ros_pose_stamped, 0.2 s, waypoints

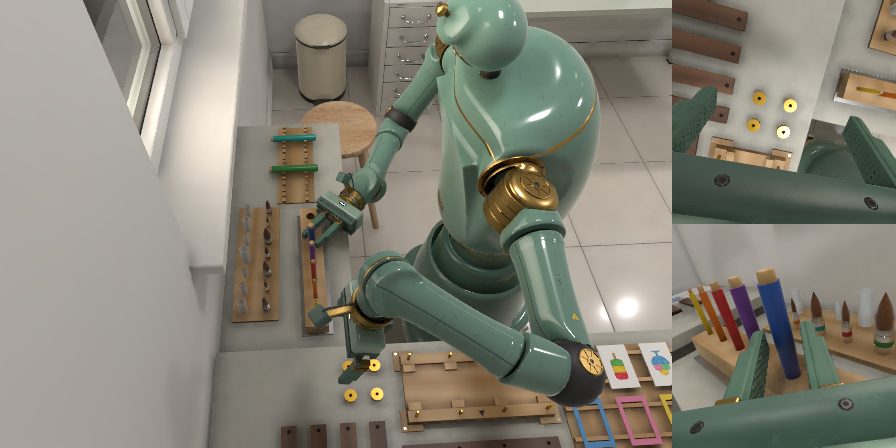R 486 108 814, 70 71 0, 71 -70 0, 29. L 445 443 982, 31 0 -95, 1 -100 0, 110. Base. Camera 483 788 1809, -4 -58 -81, -100 7 0
right_pose: {position: {x: 0.4860, y: 0.1078, z: 0.8140}, orientation: {x: -0.652, y: -0.272, z: -0.653, w: 0.273}}
right_gripper: {position: 0.0285}
left_pose: {position: {x: 0.4453, y: 0.4432, z: 0.9820}, orientation: {x: 0.988, y: 0.003, z: 0.154, w: 0.000}}
left_gripper: {position: 0.1100}
base: {forward: 0.0000, left: 0.0000, turn_left: 0.000}

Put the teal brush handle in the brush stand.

right_pose: {position: {x: 0.4698, y: 0.0837, z: 0.8201}, orientation: {x: -0.666, y: -0.266, z: -0.643, w: 0.268}}
left_pose: {position: {x: 0.4451, y: 0.4429, z: 0.9822}, orientation: {x: 0.988, y: 0.003, z: 0.154, w: 0.000}}
base: {forward: 0.0000, left: 0.0001, turn_left: 0.000}
